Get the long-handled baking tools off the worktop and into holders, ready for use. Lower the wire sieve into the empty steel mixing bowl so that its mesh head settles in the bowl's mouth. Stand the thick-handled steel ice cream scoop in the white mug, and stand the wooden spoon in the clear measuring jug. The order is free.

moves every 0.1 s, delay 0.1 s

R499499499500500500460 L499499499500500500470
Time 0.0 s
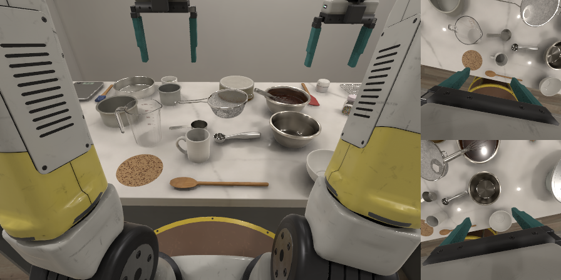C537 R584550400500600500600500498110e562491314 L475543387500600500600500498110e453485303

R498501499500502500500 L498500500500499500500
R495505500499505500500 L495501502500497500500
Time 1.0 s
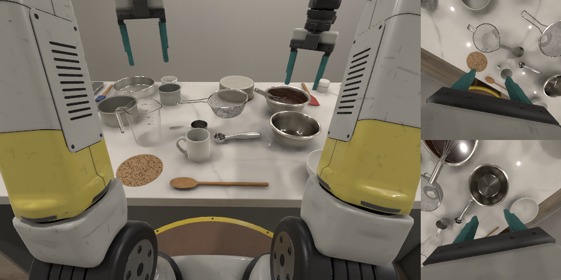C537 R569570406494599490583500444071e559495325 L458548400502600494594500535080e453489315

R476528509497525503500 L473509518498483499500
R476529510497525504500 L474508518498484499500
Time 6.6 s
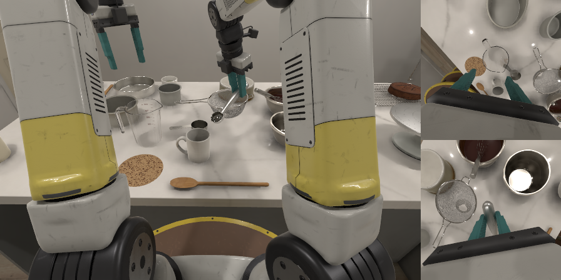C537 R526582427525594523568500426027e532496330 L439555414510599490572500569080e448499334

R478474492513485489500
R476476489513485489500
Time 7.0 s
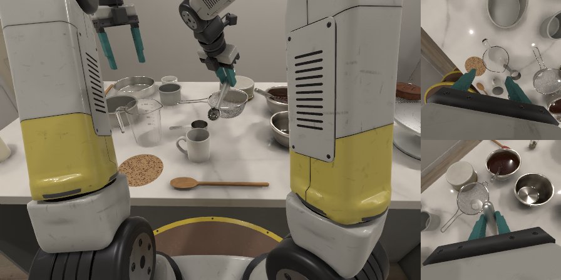C537 R516571424532582548583500444027e529490316 L439555414510599490572500569080e448499335

R474487476515485492500
R472490473515485493500
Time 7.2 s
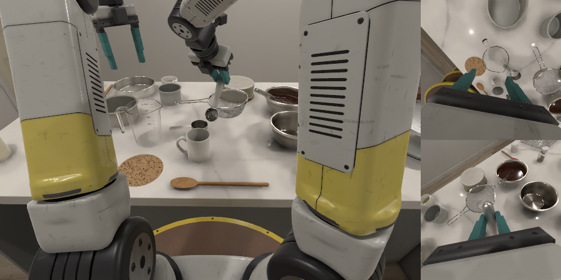C537 R510568419531573561589500455027e531487308 L439555414510599490572500569080e449499335

R472492471516485494500
R474494469516485495500
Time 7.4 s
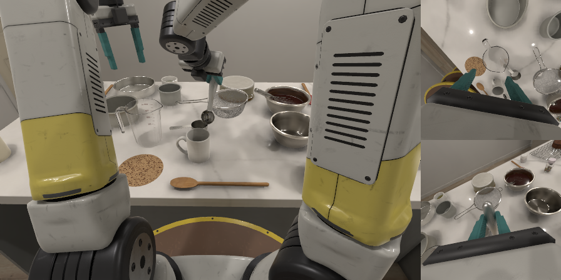C537 R503566413527563573594500466027e533485302 L439555414510599490572500569080e449499335

R477496469515486496500
R480497471513487497500
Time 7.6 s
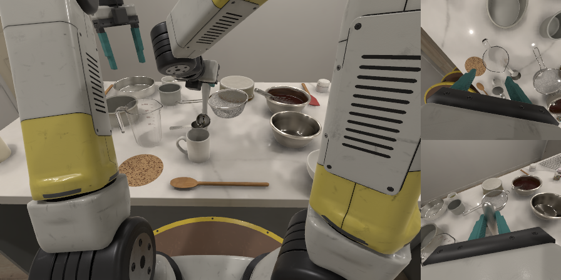C537 R498565406520553582597500477027e536484297 L439555414510599490572500569080e449499335

R485497478510490498500
R492498487506494499500
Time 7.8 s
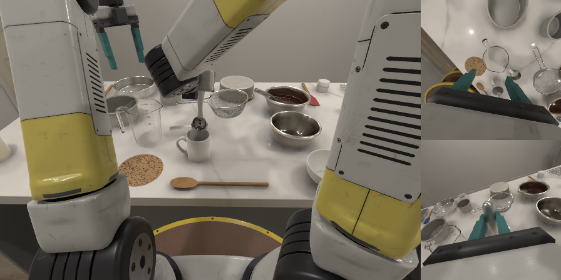C537 R493565400513545589599500486027e538483293 L439555414510599490572500569080e448499335

R497499494503497500500
R500499497
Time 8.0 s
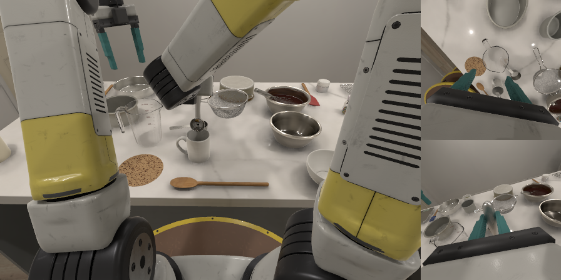C537 R492565399510541591599500490027e539483292 L439555414510599490572500569080e448499335

hold
hold
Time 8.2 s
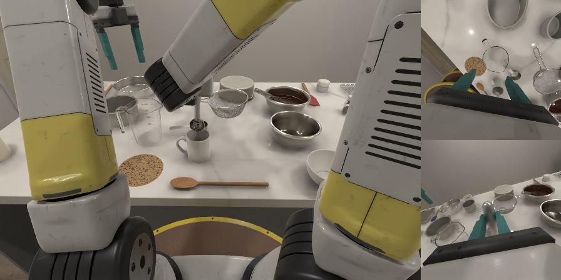C537 R492565398509541591600500490027e540483292 L439555414510599490572500569080e448499335

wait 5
R502505499
R502512500499500500500
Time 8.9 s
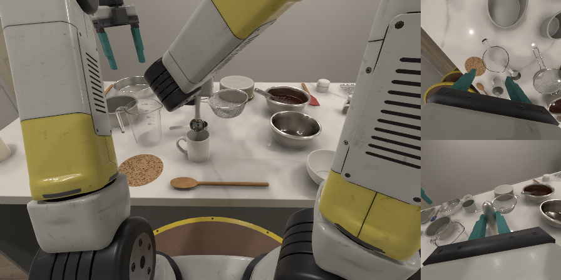C537 R492565398509541591599500490027e540483292 L439555414510599490572500569080e449499335

R501522500498500500500
R500530500497500500500
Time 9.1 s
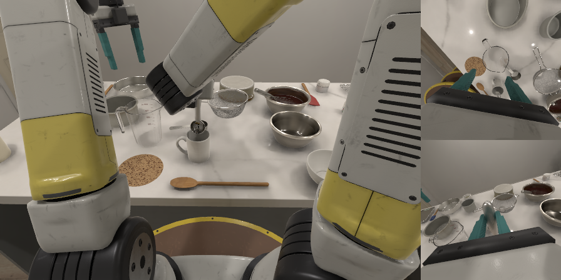C537 R492567399509542590599500490027e538483293 L439555414510599490572500569080e448499335

R500535500497500500500
R501536500497500501500
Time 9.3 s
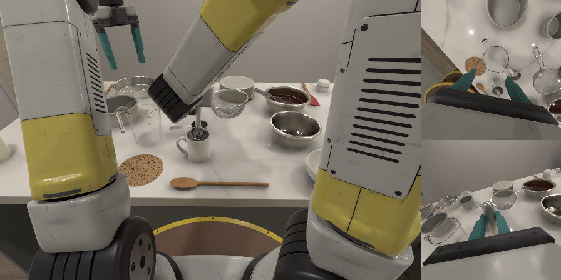C537 R492574399509544590599500490027e534484296 L439555414510599490572500569080e448499335

R502531501496500501500
R502525501495500500500
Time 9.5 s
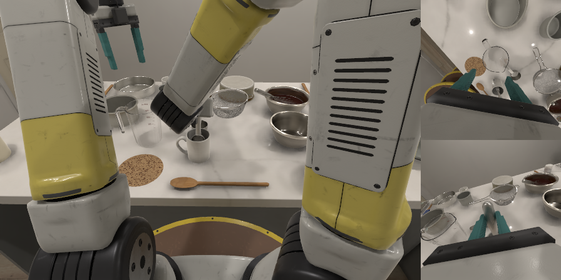C537 R492583399509546589599500490027e529485300 L439555414510599490572500569080e449499335

R501519501496500500500
R501512501497500501500
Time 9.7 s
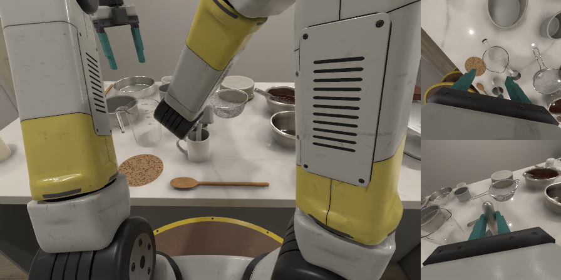C537 R492589400509549587599500490027e525486302 L439555414510599490572500569080e449499335

R501506500
hold
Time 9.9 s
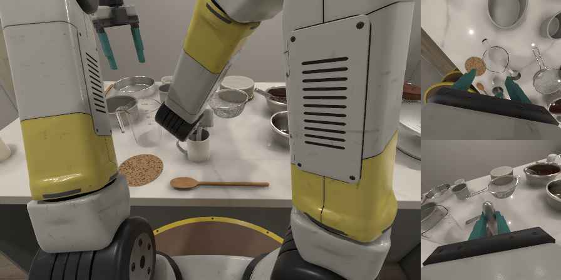C537 R492592400509551586599500490027e524487304 L439555414510599490572500569080e449499335

hold
hold
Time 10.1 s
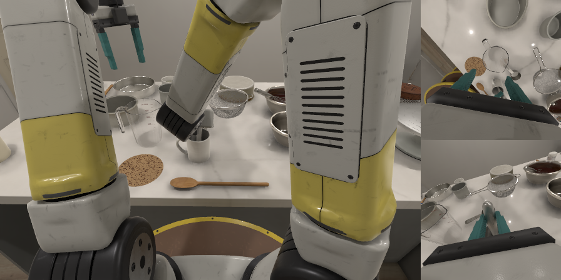C537 R492592400509551585599500490027e524487304 L439555414510599490572500569080e449499335

R501499499500500500539
hold
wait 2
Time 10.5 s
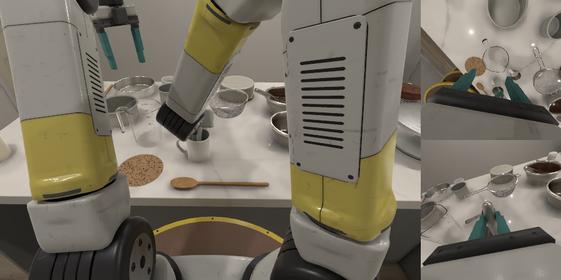C537 R492592400509552585599500490027e524487304 L439555414510599490572500569080e449499335

hold
hold
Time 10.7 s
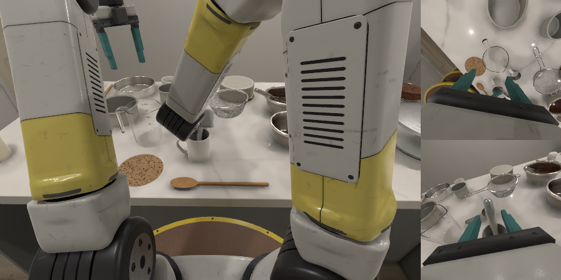C537 R492592400509552585599500490066e524487304 L439555414510599490572500569080e449499335

hold
hold
R500495494
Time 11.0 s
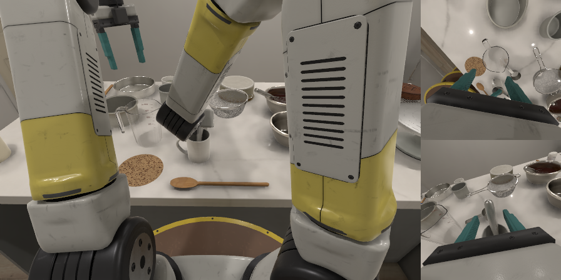C537 R492592400509552585599500490066e524487304 L439555414510599490572500569080e449499335

R500491487
R500484476
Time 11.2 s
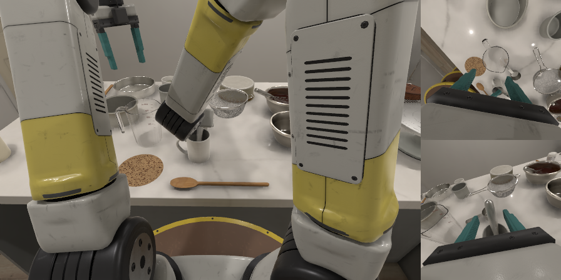C537 R492591399509551585599500490066e525486303 L439555414510599490572500569080e449499335

R503478469
R517476471498499500500
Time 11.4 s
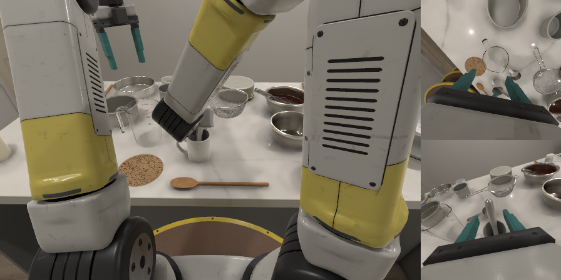C537 R492587393509551585599500490066e528485300 L439555414510599490572500569080e449499335

R533479478495499500500 L502500499
R545483489494499501500 L505502503500498500500
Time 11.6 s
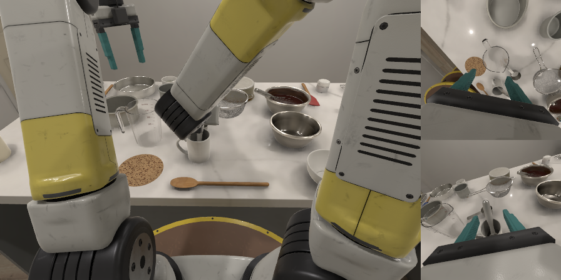C537 R497582387508553584600500491066e538483294 L439555414510599490572500569080e449499335

R551487497494499501500 L509506508500495499500
R553490500494499500500 L516513515500492498500
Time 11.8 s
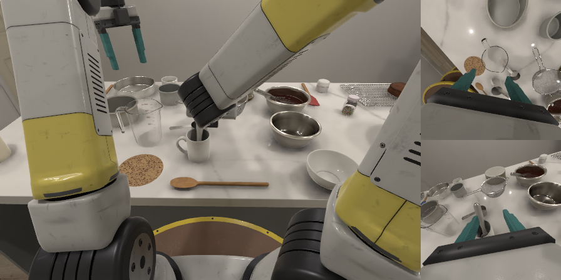C537 R507578386507557582600500492066e551483287 L440556416510599490570500571080e449499336

R552490500494499500500 L522519522500489496500
R552489501494500500500e540513473 L527523528500486496500
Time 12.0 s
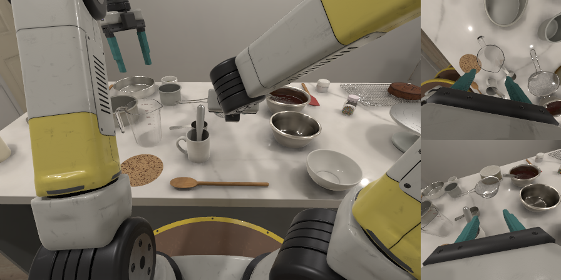C537 R519576386506561579600500493066e562485280 L444559420513599490565499576080e449501339

R552489501494500500500 L529526530500485495500
R552489500494499500500 L530527531500484495500
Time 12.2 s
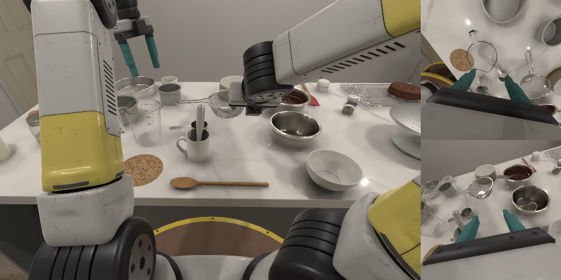C537 R530574386505565576600500493066e571488274 L451565427517598492556497583080e451505344

R552489499494499500500 L529527531501484495500
R551489499494499500500e530518484 L529526532501484495500
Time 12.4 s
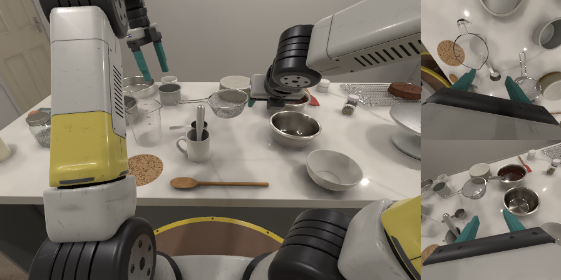C537 R542572387504568573600500494066e579491267 L457571434522597493545496589080e452509349

R551488500494499500500 L529526534502484495500
R551489500494499499500e530519493 L530527534502485495500
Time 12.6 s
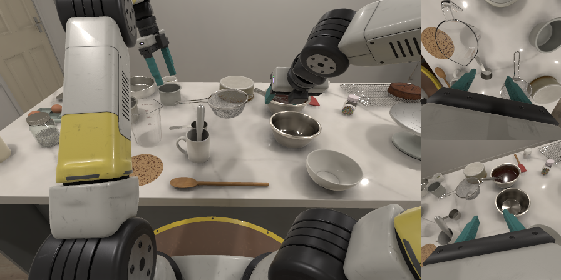C537 R553569387503571570600501495066e586496263 L463577441526597497534494594080e454514354

R551489500494499499500 L529526532502485495500
R551488500494499499500 L528528531503486495500
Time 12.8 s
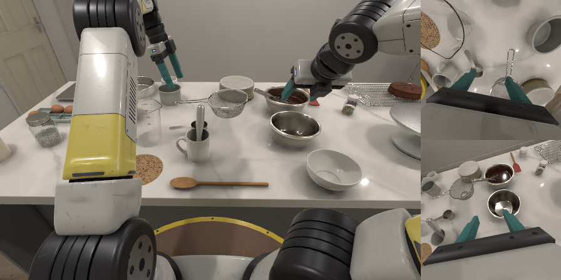C537 R564567387502575567600501496066e593501260 L470583449529596501523492597080e456519359

R550488500494499499500e522517502 L526530530503487496500
R546489500494499500500 L522530526502489497500
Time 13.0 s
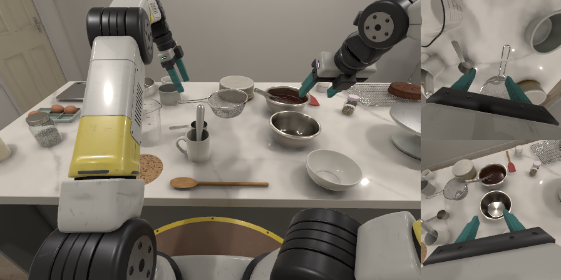C537 R576565387502578563600500497066e598505259 L476590456532595505512490599080e458524363

R542491499495499500500 L518528521502492497500
R530493499497500499500 L511521514502495498500
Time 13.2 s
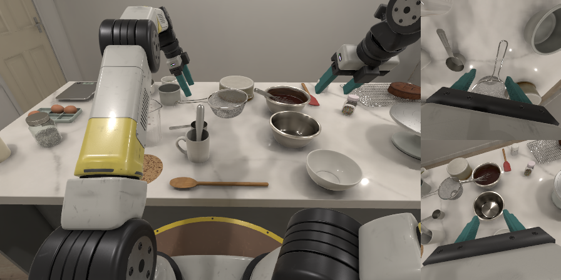C537 R586563387500580560600501498066e603509260 L481597461533594509504489599080e460530366

R518495499498500499500 L506512507
R508497499 L502505502
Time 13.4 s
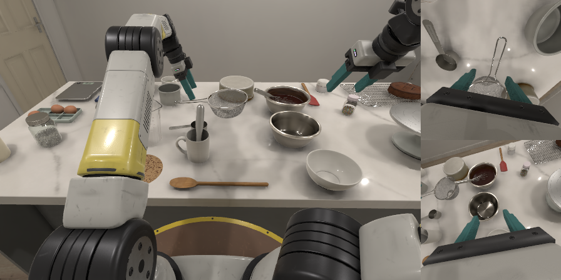C537 R592561387500581558600501499066e605510260 L483601464534593510501489599080e461533368

Re502501504 L500501500
L499499499
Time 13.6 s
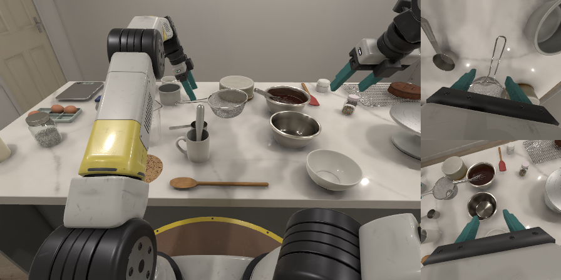C537 R594561387500582557600500499066e606511261 L484602464534593511501488599080e462534369

hold
hold
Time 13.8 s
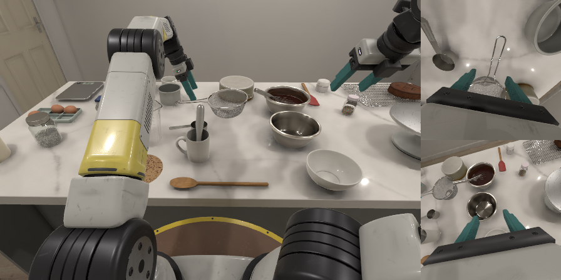C537 R594561387501582557600500499066e607511261 L484602465534593511501488599080e462534369

hold
R498499498
R496499498 L498499498
hold
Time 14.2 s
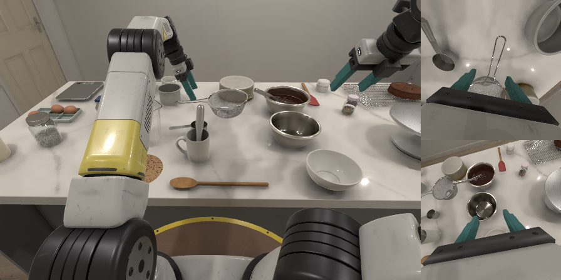C537 R593561387501582557600500498066e606511261 L484602465534593511501488599080e462534369

hold
R499499499
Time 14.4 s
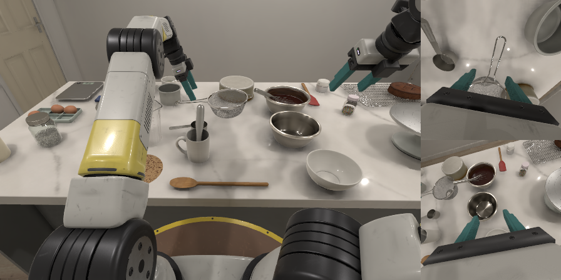C537 R593561387501582557600500498066e606511261 L484602465534593511501488599080e462534369

hold
L499501499
L500504500
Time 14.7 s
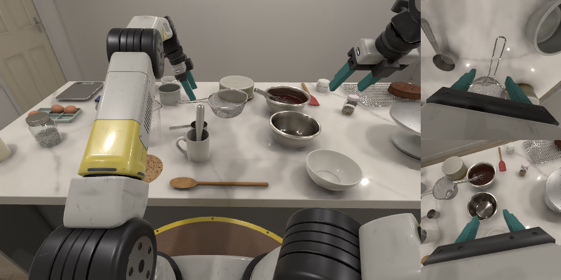C537 R593561387501582557600500498066e606511261 L484602465534593511501488599080e462534369

L502510501
L503518502
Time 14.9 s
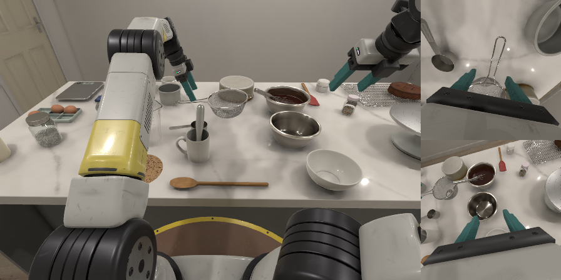C537 R593561387501582557600500498066e606511261 L484603465534593511501488599080e462535369

L504524503499500500500
L504524503
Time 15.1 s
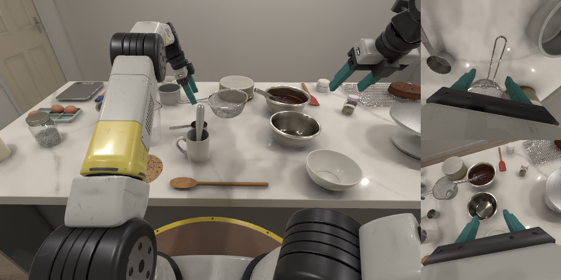C537 R593561387501582557600500498066e606511261 L485608466534593510501488599080e462536370

L504520502
L502513501
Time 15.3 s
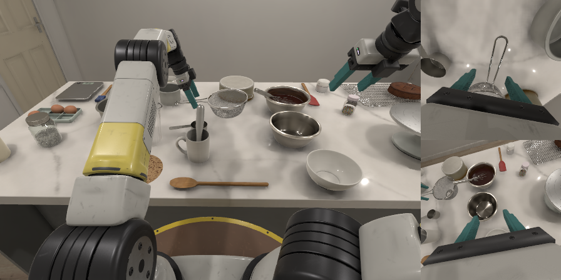C537 R593561387501582557600500498066e606511261 L486613467534594510501489599080e463540372

L501508500
hold
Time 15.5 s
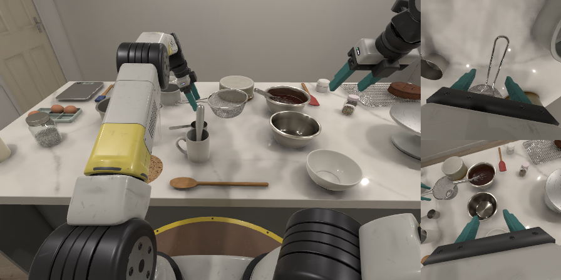C537 R593561387501582557600500498066e606511261 L486616467534594510501489599080e463542373

L500499498499500500500
hold
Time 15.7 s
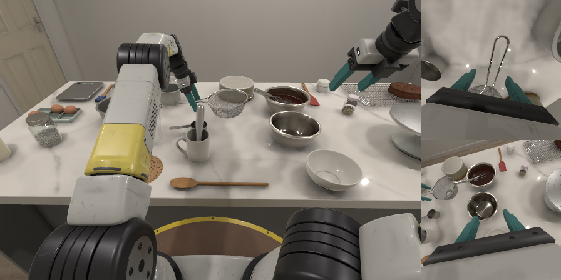C537 R593561387501582557600500498066e606511261 L487616467534594510501489599080e463542373

L499500499
hold
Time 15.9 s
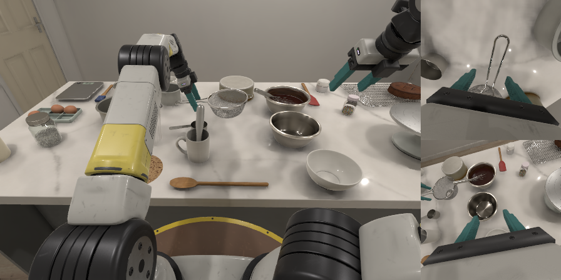C537 R593561387501582557600500498066e606511261 L487616467534594509501490599080e463543373

L499499498501500500460
L499499498501500500460
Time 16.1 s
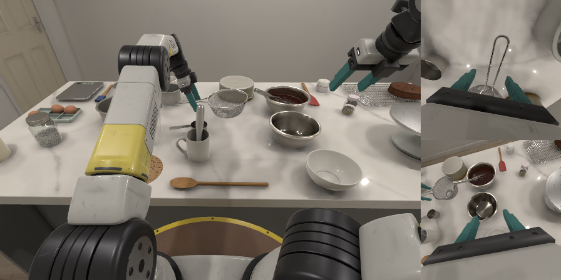C537 R593561387501582557600500498066e606511261 L487616467534594509501490599080e463543373

L499499499500500499460
hold
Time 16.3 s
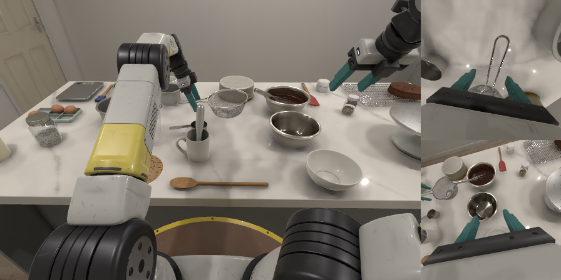C537 R593561387501582557600500498066e606511261 L487616467534594510501489599074e463542373

L499499499500500500460
L499499498500500500460
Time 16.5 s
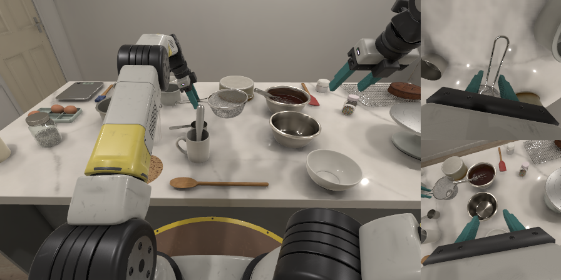C537 R593561387501582557600500498066e606511261 L487616467535593509501490599040e463543373

L499499498500500500460
hold
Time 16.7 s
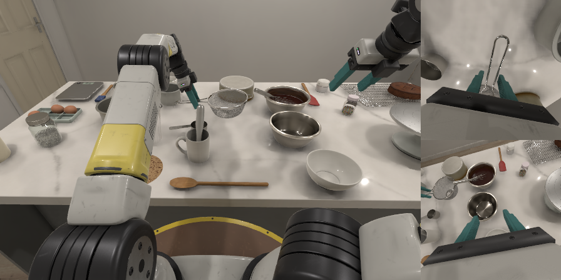C537 R593561387501582557600500498066e606511261 L487616467534593509501490599028e463543373

hold
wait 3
L496495498
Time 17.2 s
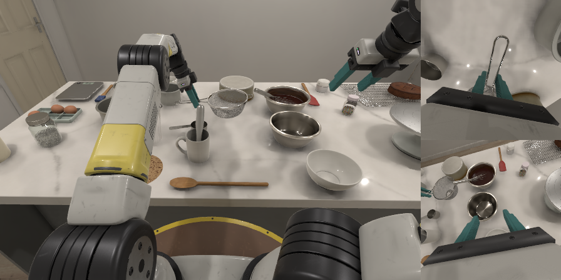C537 R593561387501582557600500498066e606511261 L487616467534593509501490599025e463543373

L491489497
L485480495
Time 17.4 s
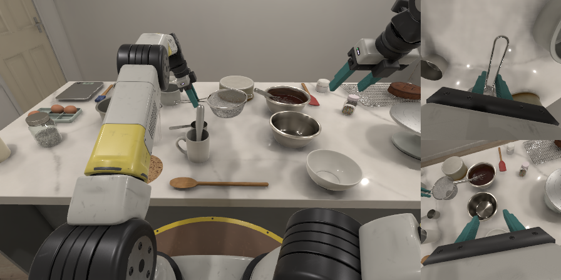C537 R593561387501582557600500498066e606511261 L486615467534594509501490599025e463543373

L481471491
L483466483
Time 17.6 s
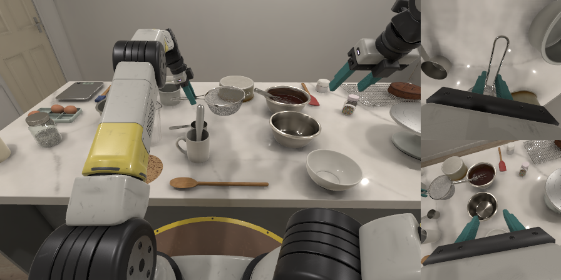C537 R593561387501582557600500498066e606511261 L482610466534594509501490599025e461541372

L489464474500500500500
L499466465500500501500
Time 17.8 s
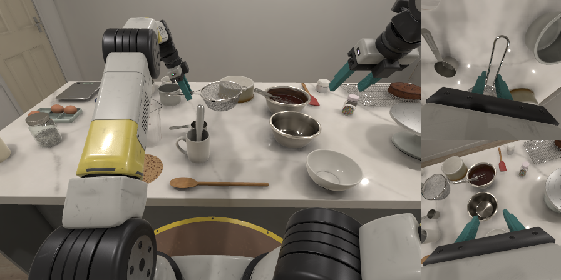C537 R593561387501582557600500498066e606511261 L479603462534594510501489599025e459534369

L508470460
L515473459500500501500
